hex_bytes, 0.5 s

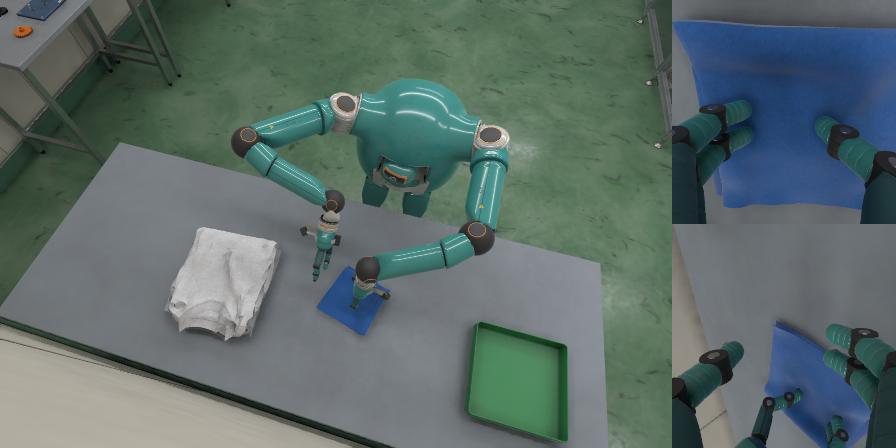R -44 1121 433, -18 77 -62, 22 64 73, 64, tips 0 -41 145, 12 40 147, -12 40 147. L 95 1199 375, 0 100 0, -56 0 -83, 50, tips 0 34 146, 12 -33 146, -12 -33 146. Base. Camera 1218, 1 88 47, 100 -1 0

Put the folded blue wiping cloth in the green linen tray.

8008008008008008007D480080080080080080080080080086C7F2809801801B429948007FC7F18008008008007F680E800800800
